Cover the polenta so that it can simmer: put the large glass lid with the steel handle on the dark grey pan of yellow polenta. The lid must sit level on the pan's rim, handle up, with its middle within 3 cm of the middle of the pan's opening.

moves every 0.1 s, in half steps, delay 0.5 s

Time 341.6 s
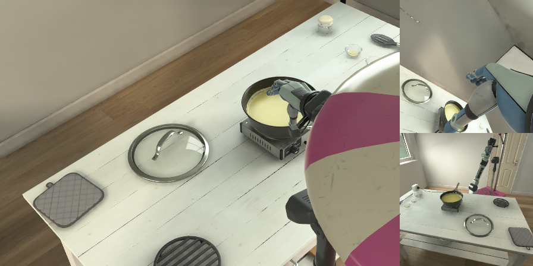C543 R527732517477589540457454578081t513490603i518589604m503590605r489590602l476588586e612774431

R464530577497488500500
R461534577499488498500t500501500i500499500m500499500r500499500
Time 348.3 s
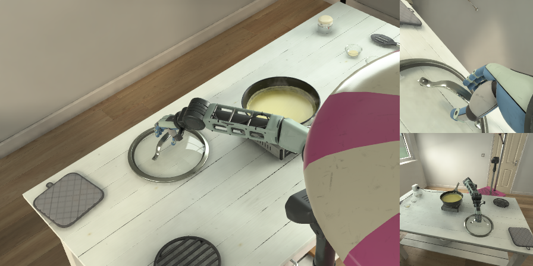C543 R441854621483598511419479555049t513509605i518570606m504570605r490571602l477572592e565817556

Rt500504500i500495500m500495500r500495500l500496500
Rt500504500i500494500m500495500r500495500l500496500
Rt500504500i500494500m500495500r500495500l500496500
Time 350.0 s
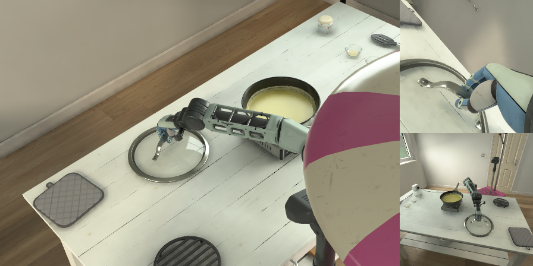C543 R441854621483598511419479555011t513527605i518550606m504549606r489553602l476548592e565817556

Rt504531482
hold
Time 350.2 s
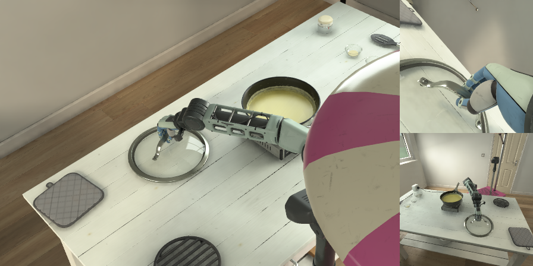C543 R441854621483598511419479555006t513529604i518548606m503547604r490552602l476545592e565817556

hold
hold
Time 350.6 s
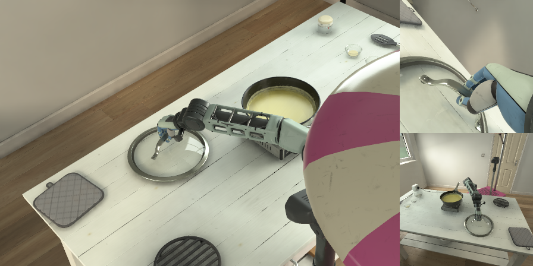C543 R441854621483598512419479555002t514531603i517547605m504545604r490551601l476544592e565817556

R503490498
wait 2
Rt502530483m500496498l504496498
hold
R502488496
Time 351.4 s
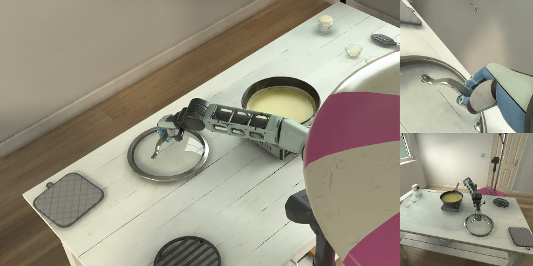C543 R441854621483598512419479555002t514532603i517547605m504545603r490551601l476544592e565817556

R503464498
R506456498t502528485r500497499l505497498
R510446497
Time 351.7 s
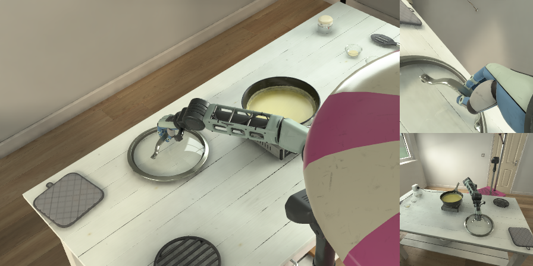C543 R441853621483598512419479555001t514532603i517547605m504545603r490550601l476544592e565817556

R515440496t502524487i499478489r500496499e503494498
R516440495l502499499
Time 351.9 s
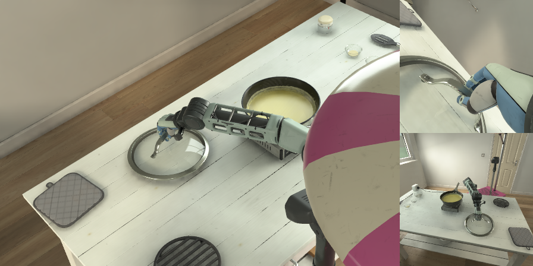C543 R441852621483598512419479555000t514533602i517547605m504544603r490550601l476544592e565817555

R518448496
R517452492
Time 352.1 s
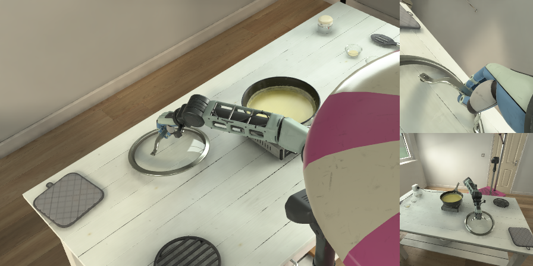C543 R441848621483598511419479555000t514535601i517547605m504544603r490550601l477543591e564816555

R518458494
R515466493t501523488r500495498l500499499
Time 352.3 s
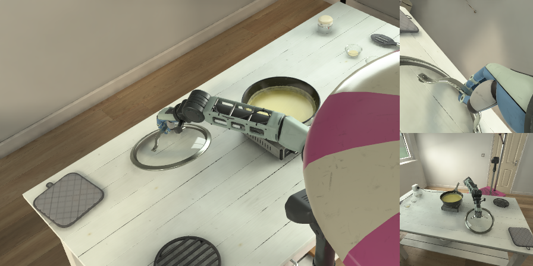C543 R443842621483598511419479555000t514536601i517547605m504544603r490549601l478543591e565816554

R509478495
hold
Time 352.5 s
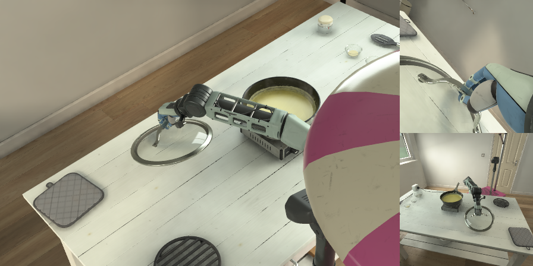C543 R445836621483598511419479555000t514536601i518547605m504544603r490549601l478543591e566814554

hold
hold
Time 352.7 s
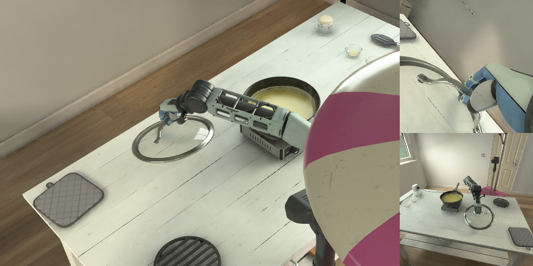C543 R446833620482598512419479555000t514536601i518547605m504544603r490549601l478543591e567812553

hold
R503494498t502522488r501495498l499499500
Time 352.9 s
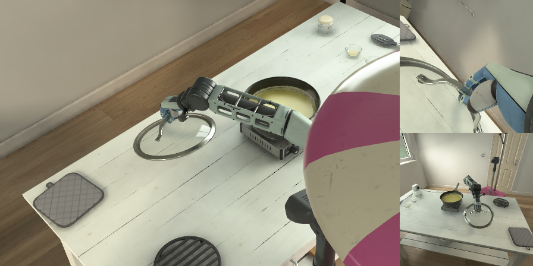C543 R447831620483598511419479555000t513536601i518547605m504544603r489549601l478544590e567812553

hold
hold
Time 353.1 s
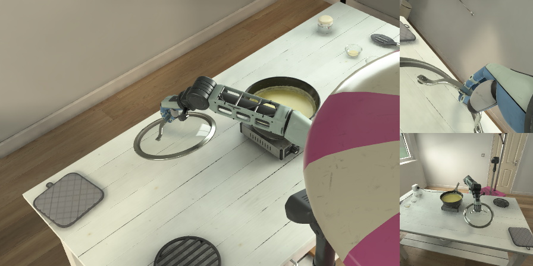C543 R447831620483598511419479555000t513536601i518546605m504544603r489549601l478544590e567812553

hold
R505484496500502500500
R509474495
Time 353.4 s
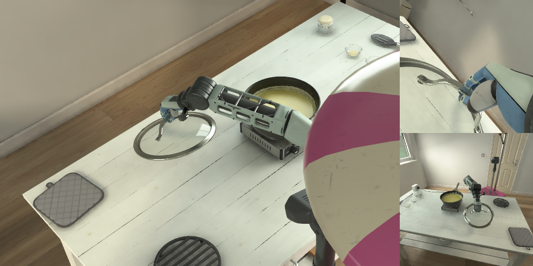C543 R447831620483598511419479555000t513536601i518546605m504544603r489549601l478544590e567812553

R512466496503504500500
R515460496503506500500t502522490r501494497l500498500
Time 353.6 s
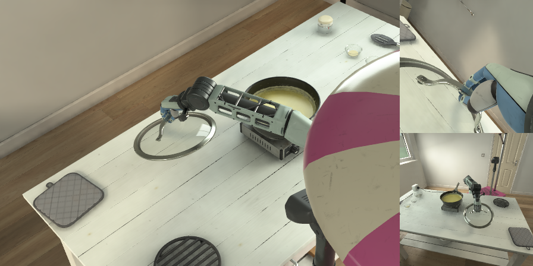C543 R447832620483598511419479555000t513536601i518546605m504544603r489549601l477543590e567812553

R520450497504508502500
R527440499504508502500
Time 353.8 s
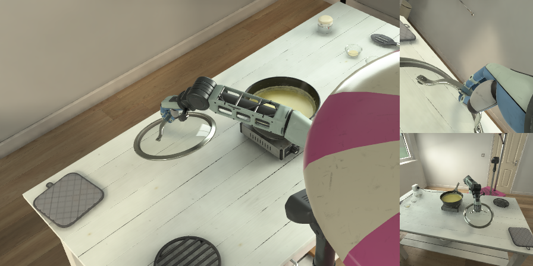C543 R447831620483598512420479556000t513536601i518546605m504544603r489549601l477543590e567811553

R536434500507510502500t503523488m500497499l500498500
R544432501507512502500
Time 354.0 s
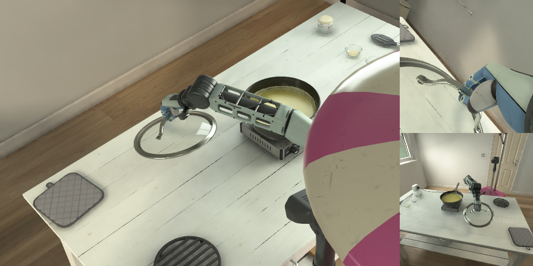C543 R448828620482598513421478557000t513536601i518546605m504544603r489549601l477543590e568810552

R554434501507512502500
R561440506507514502500l500501500
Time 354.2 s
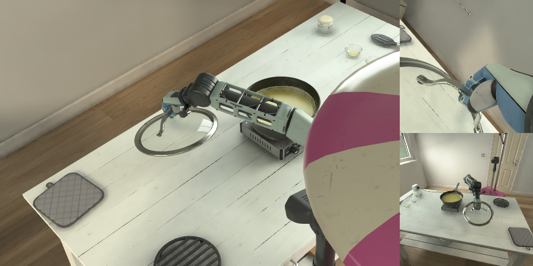C543 R451822620482597515423476559000t513534602i518546605m504544603r490549601l476542590e569807550

R563446506505514503500e552458482
R569454507505512503500e558458483
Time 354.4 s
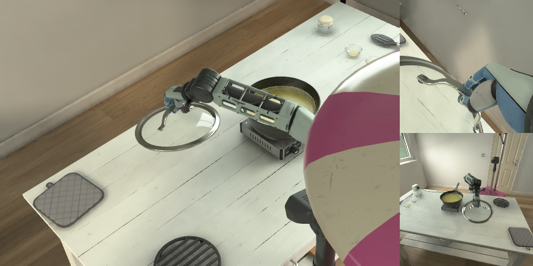C543 R453817620482597518425475561000t513534602i518546605m504544603r490549601l476542591e571804548

R572462507507512502500t502522489l501499500e557458475
R572464507507512502500
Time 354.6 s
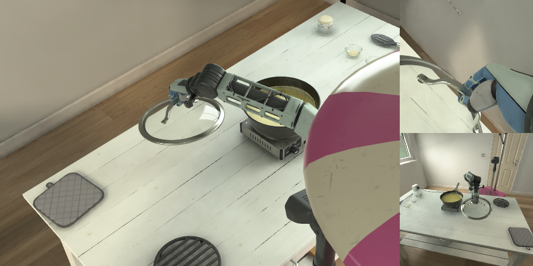C543 R459811621482596521428472564000t514535602i518546605m503544604r490549601l476541591e576799545

R576468509507512502500
R576474509507512502500
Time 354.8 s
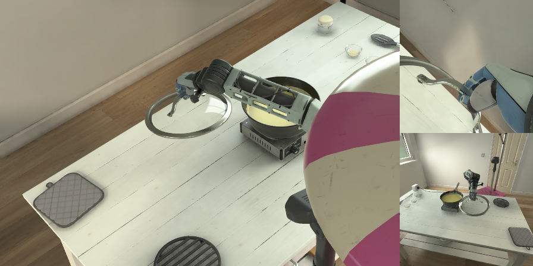C543 R466805622482595525432470567000t513535602i518546605m503544604r490549601l476542591e581794543

R576478509507512502500
R576482509505512503500
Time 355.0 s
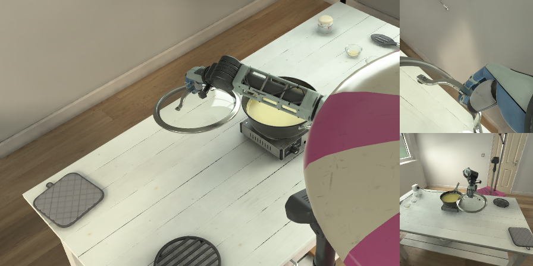C543 R473802623482594528435467569000t513535602i518546605m503544604r490549601l476542591e587790540

R577486508505510503500
R577492511507510502500
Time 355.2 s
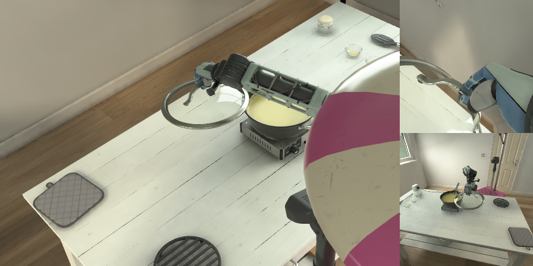C543 R481799625482593531439465571000t513535602i518546605m503544604r490549601l476542591e593785537

R577496511506512501500
R574500510504510502500
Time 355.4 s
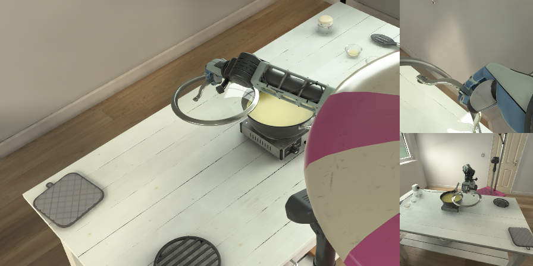C543 R490798626483592535443462573000t513535602i518546605m503544604r490549601l476542591e599781532

R574502510
R577504511500502500500e540486476
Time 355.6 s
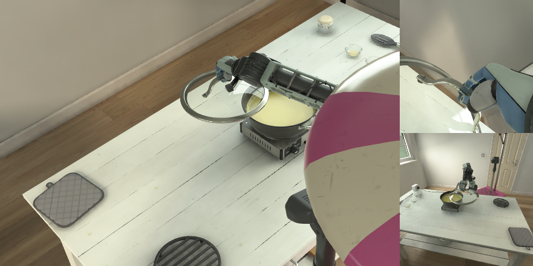C543 R498797627483591537446460574000t513535602i518546605m503544604r490549601l476541591e604778528

R577506511t502521490r500494497l502499499e540488479
R573508509e537490479
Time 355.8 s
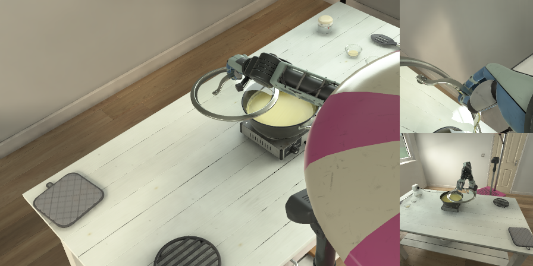C543 R507797629484590540450457575000t513535602i518546605m503544604r490549601l476541591e608775523

R567512508e532492480
R558512505e526494482
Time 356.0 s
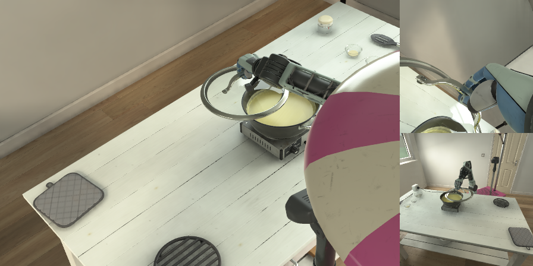C543 R515798631484589542452456576000t513535602i518546605m503544604r490549601l476541591e612773519

R549510504e522496485
R540508502e517496489
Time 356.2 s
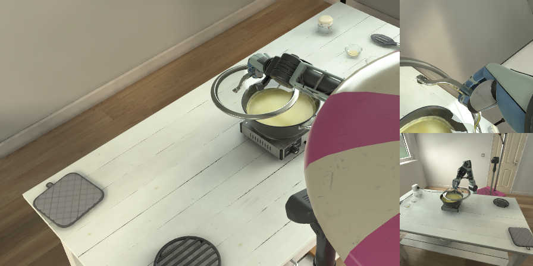C543 R523799632484590542452456576000t513535602i518546605m503544604r490549601l476541591e616771517

R528504501e513498494
R518500501e510500497
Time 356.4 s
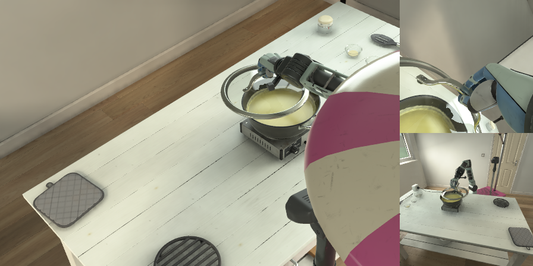C543 R531801633484590542452456576000t514535602i518546605m503544604r489548601l476541590e619770514

R510496500e504500499
Re502500499
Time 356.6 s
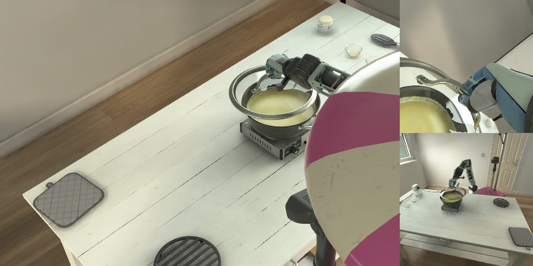C543 R536803634484590541452456576000t514535602i518546605m503544604r489548601l477541590e622770513

hold
hold
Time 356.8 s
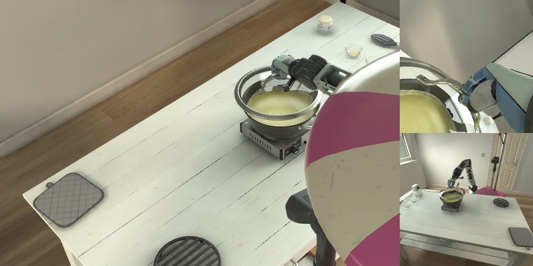C543 R540805635484590542452456576000t514535602i518546605m503544604r489548601l477541590e623770512

hold
hold
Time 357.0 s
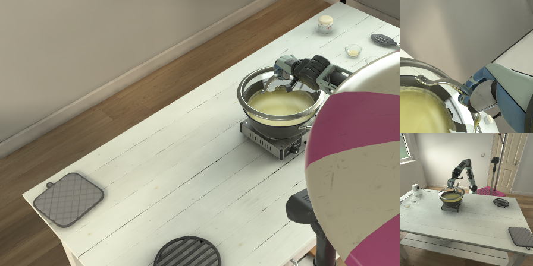C543 R541805635484590541452456576000t514535602i518546605m503544604r489548601l477541590e624770512

hold
R498494497
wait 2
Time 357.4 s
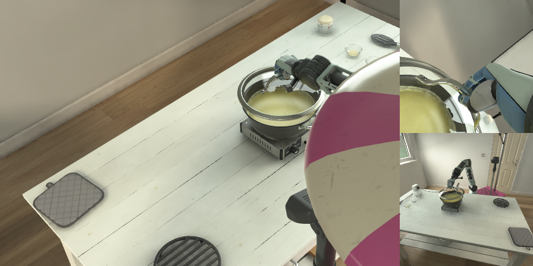C543 R541805635484590541452456576000t514535602i518546605m503544604r489548601l477541590e624770512

hold
R502496499
R502498499503500500500
R502502499
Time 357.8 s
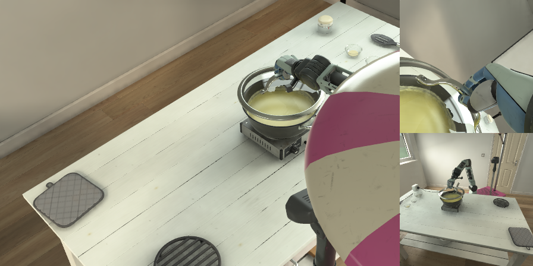C543 R541805635484590541452456576000t514535602i518546605m503544604r489548601l477541590e624770512

R503504498
R502506499
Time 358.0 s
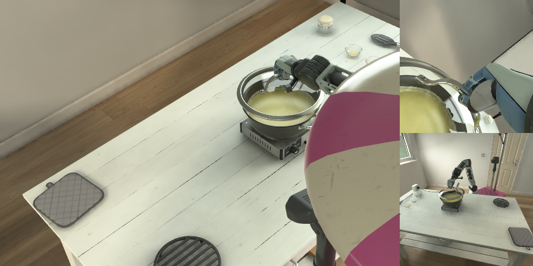C543 R541805635484590541452456576000t514535602i518546605m503544604r489548601l477541590e624770512

R500504497
R499504496502500499500r501493497l501498499
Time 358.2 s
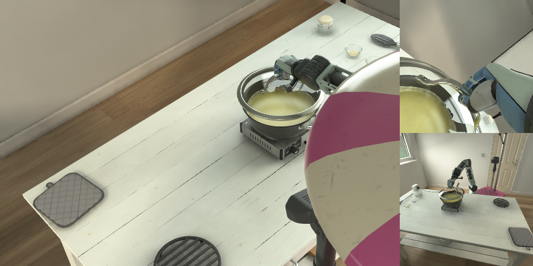C543 R541806635484590542452456576000t514535602i518546605m503544604r489548601l477541590e623770512

R500504497
R500506500
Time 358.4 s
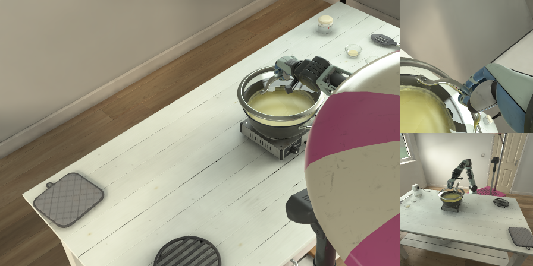C543 R541806635484589543452455576000t514535602i518546605m503544604r489548601l477541590e623769512

R500506500501500502500
R500506497l501500500
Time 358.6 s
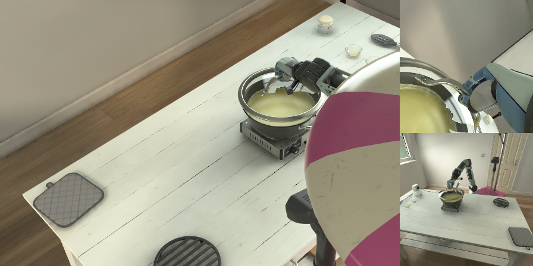C543 R541808636484589542452455576000t514535602i518546605m503544604r489548601l477541590e623770512

R500504497
R500502497
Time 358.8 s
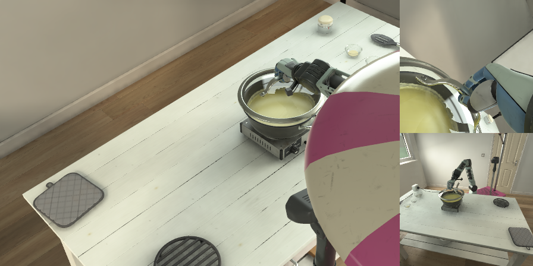C543 R541809635485589543452455575000t514535602i518546605m503544604r489548601l476541590e623769511

R500502497
R500502497
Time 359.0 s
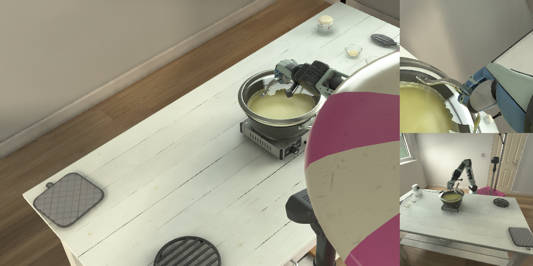C543 R541810636484589543452455575000t514535602i518546605m503543604r489548601l477540590e622769512

R500502497
R499500496
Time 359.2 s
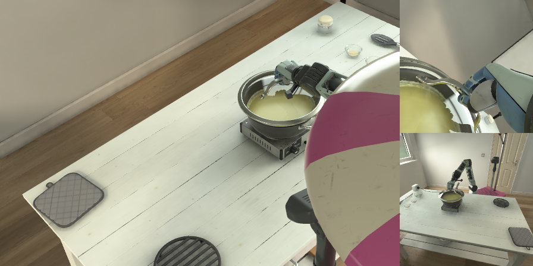C543 R541812636484588544452454575000t514535602i518546605m503543604r489548601l477540590e622769511

R501498494
R499496496i498478488r501493496
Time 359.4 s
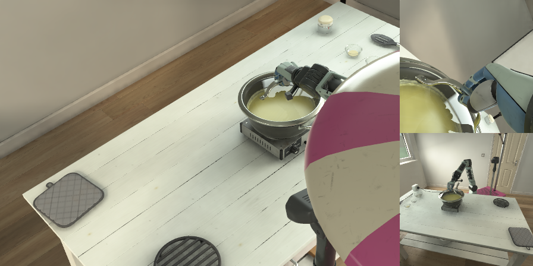C543 R541813636484588544452454575000t514535602i518546605m503543604r489548601l477540590e622769511

R500496497
R499498496
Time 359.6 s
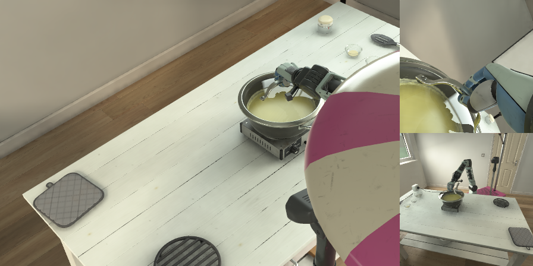C543 R541814636484588544452454575000t514535602i518546605m503543604r489548601l477540590e622769512

R500498497
R500498497
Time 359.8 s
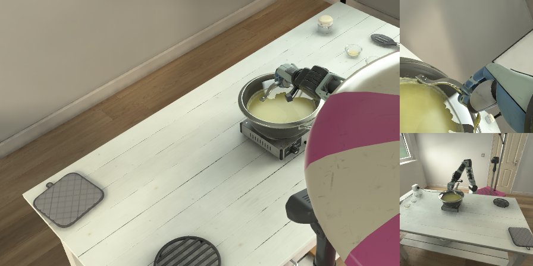C543 R541814636484588544452454575000t514535602i518546605m503543604r489548601l477540590e621769511

R500498497
R499500496
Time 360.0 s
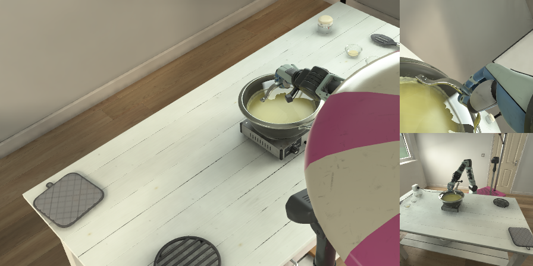C543 R541815636484588544452454575000t514535602i518545605m503543604r490548601l477540590e621769511

hold
R500498497
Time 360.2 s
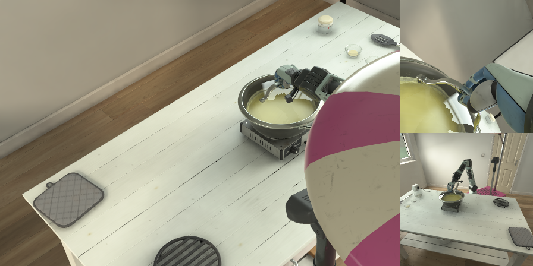C543 R541815636484588544452454575000t514535602i518545604m503543604r490547600l477540590e621769511

R500500497
R500502497t501522489i498480489
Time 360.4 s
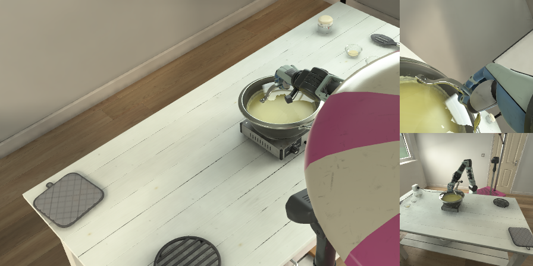C543 R541816636484588544452454575000t514535602i518545604m503543603r490547600l477540590e621769511

R500500497
R500494497500500500500
